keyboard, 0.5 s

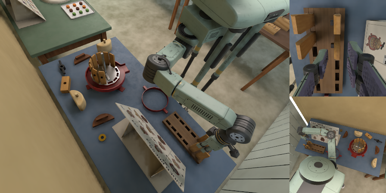R 359 665 142, 0 100 0, -78 0 -62, 30. Base. Camera 840, 10 86 50, 99 -12 0

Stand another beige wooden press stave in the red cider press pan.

> a2 f39 w4
